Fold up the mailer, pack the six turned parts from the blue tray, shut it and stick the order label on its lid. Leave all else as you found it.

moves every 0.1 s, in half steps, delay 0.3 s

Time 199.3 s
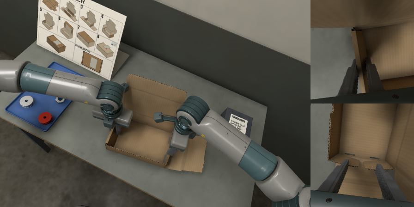C560 R544681306501600500526500597067e605615248 L489692321502600500596498473017e403616323

L496500501
L496500501
hold
hold
L496500501501500504490
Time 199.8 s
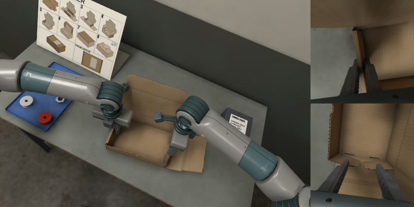C560 R544681306501600500526500597066e605615248 L489692321501600500596499473013e403615323

hold
L498500500500500502497
hold
hold
hold
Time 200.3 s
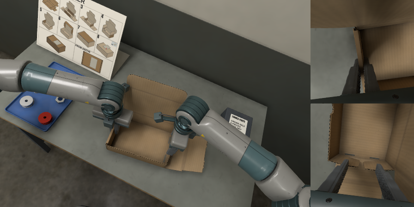C560 R544681306501600500526500597067e605615248 L488692321500600500596500473008e404615323

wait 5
L498502500
L498506500
L498508500
L498512500
L498514501
L498518501
L498520500
L496524499
L496526499
L496528499
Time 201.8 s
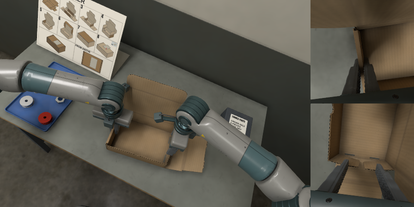C560 R544681306501600500526500597067e605615248 L488692321500600500596500473008e404615323

L496526499500500500507
hold
hold
hold
L496516499
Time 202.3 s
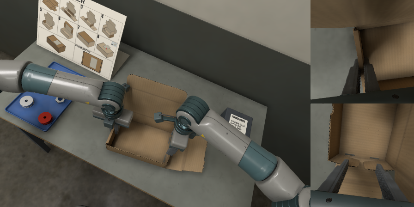C560 R544681306501600500526500597067e605615248 L488693321500600501596500473009e404616323

hold
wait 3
L498512500500500502492
hold
hold
hold
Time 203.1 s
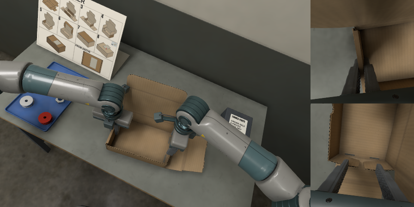C560 R544681306501600500526500597067e605615248 L488694321500600501596500473009e404616323

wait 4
R501490496500500502500
R504472493500498502503
R508454492501494502503
R513444491501486502496 L496512499
R517452490501476504500
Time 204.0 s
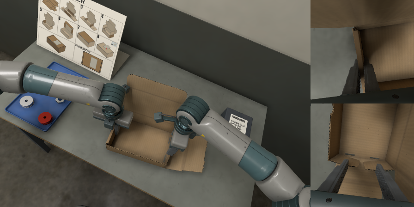C560 R545680306500600499526501597070e605615247 L488694321499600501596501473009e404616323

R521462491499466504500
R525472492499460506500
R529476491499458506500
R534482490500458506500
R537484491500456506503
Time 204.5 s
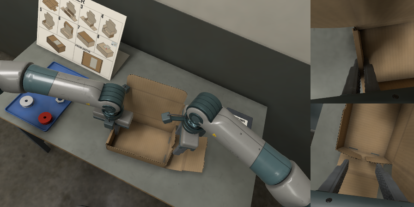C560 R548672304497600500510500600066e608611243 L488694321500600501596501473009e404616323

R542488490500456506500
R544490489499456506496e514492470
R544492489501456504500
R544494489501456504500
R547494485500458506500
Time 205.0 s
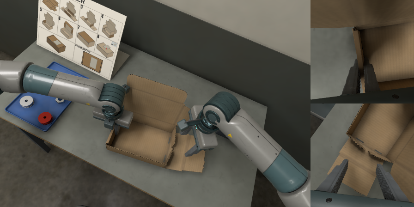C560 R556669303493600498480500598065e611610236 L488694321500600501596501473009e404616323

R552496482502458509500
R559498480502458509500
R564502477504458509500
R570506475504456509500
R575508472504458509500
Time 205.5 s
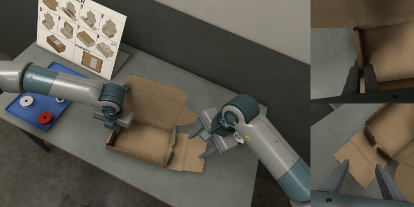C560 R566668300489599497452498588065e614610228 L488694321500600501596501473009e404616323

R575510472502458509500
R571512473502458509500
R564514475502456509500
R555516477504456509500
R542516482504456509500
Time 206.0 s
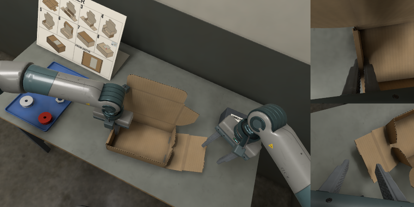C560 R581670295483598495429492570065e617611218 L488694321500600501596501473009e404616323

R529520485504458509500
R514538493506460510500
R506556501509466513500
R499568506509472513500e500518502
R498566508509478513500 Le504504499
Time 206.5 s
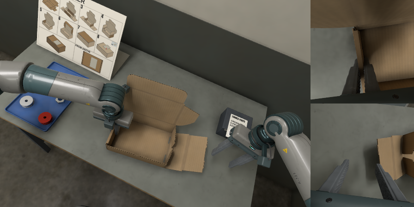C560 R589674292478597492413485547065e618612214 L488694321500600501596501473009e404616323

R499546506506486508500e499512506
R499524504
hold
hold
hold
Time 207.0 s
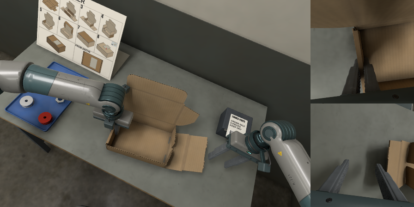C560 R589685293472596493409476533065e618615213 L488694321500600501596501473009e404616323

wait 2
R490500499
R481502501
R472502505500498498500
R465498508
R463486509502498499500
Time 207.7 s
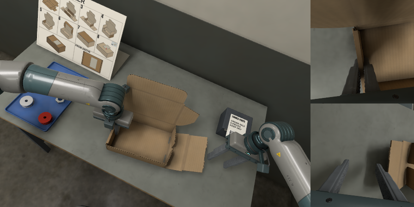C560 R588686293472596493408476532065e618615213 L488694321500600501596501473009e404616323

R465476510504498501500
R466468510505498503500
R465466510507498504500
R466464510508498502500
R466466510508498502500
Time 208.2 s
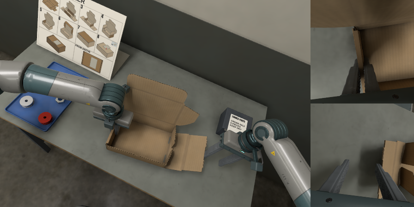C560 R583683294473596494408476531064e618615215 L488694321499600501596501473009e404616323

R466468512508498500500
R466470514508498500500
R464470513508500500500
R464470513506500500500
R462472511506500500500
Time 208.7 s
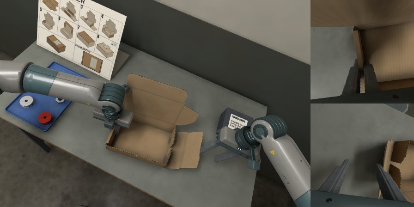C560 R576677297472596499408473528065e618614216 L488694321500600501596501473009e404616323

R464476513507498498500
R462478511507498498500
R462480511507498498500
R460482511506500500500
R460484512
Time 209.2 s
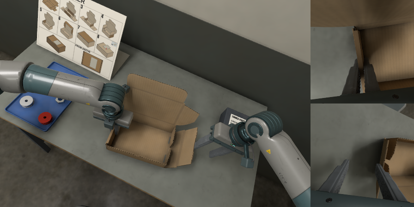C560 R569672299473596503407473526065e617613218 L488694321500600501596501473009e404616323

R460486512504500499500
R458488512
R458492512502500499500
R456494510500500498500
R461494509
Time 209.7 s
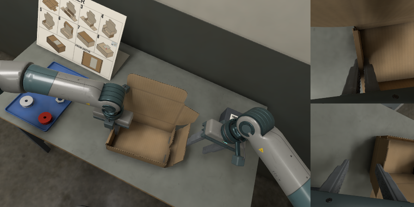C560 R562669301474596507407473525064e617613221 L488694321500600501596501473009e404616323

R467496506e491494527
R478496505500500498500
hold
hold
R498498500
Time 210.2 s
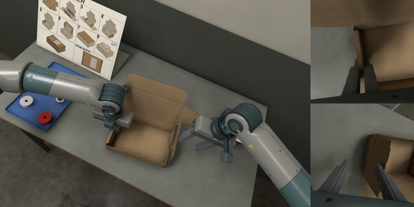C560 R555668303475597507407474525064e615612226 L488694321500600501596501473009e404616323

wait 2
R494498500
R489498501498500500500
R481498503
R476498506499500498500
R469498507499500496500
R467500506498500493500
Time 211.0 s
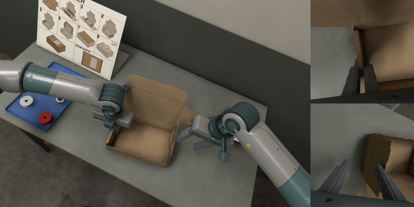C560 R554668304475597507407475525064e615612228 L488694321499600501596501473009e404616323

R470502505498500493500
R472504505498500491500
R474506504498500491500
R474508504496500491500
R474510504496500491500
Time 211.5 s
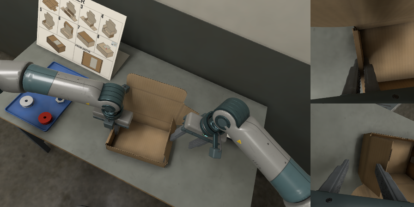C560 R549669305479598505406478526064e612612234 L488694321500600501596500473009e404616323

R474512504497498489500
R474514504497498489500
R474516506497498489500
R476516504497500489500
R476518504497500487503
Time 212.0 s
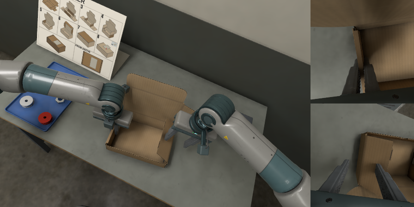C560 R545671306486599504405486526064e609612241 L488694321500600501596500473009e404616323

R478518505497500487503
R480520505497500487497
R483522504497500489500
R487526503496500491500
R491526502
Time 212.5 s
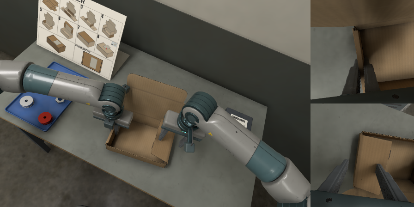C560 R541674307494600501404494526066e605613248 L488694321499600501596501473009e404616323

R494526500
R496524499
R499520498500500498503
R499514498500500498503
R499506498500500500496
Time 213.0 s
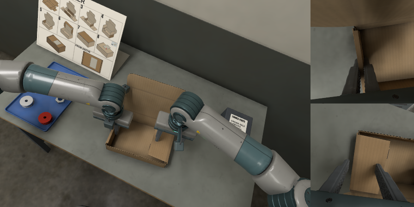C560 R539679307499600500404499526064e602615252 L488694321499600501596501473009e404616323

hold
hold
hold
R498500500
hold
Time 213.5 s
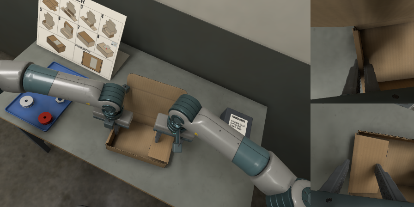C560 R539681307499600500404499526063e603616251 L488694321499600501596501473009e404616323

hold
R498512501499500498503
R500524502501500496493
R501532502
R504530501500500498494
R504528499
R504526499500500500495
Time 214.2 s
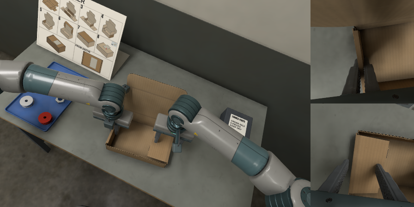C560 R539683308500600500404500527056e602617252 L488694321499600501596501473009e404616323

R504524499
R504524499500500498495
R507520498
R507518496500500498492e500502498
R507516496
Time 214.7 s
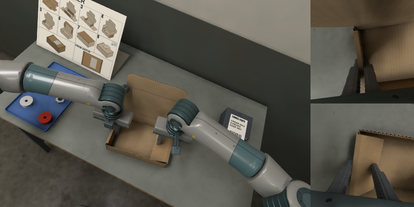C560 R540688308500600500404500526043e602620251 L488694321499600501596501473009e404616323

R505516495500498500497
R505514495
R503512495498500500494
R503508497498500500496
R501508496
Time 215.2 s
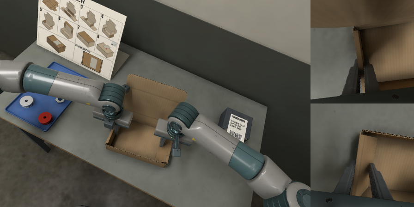C560 R541691307501600500403500526032e603620250 L488694321499600501596501473009e404616323

hold
hold
hold
R500500498
hold
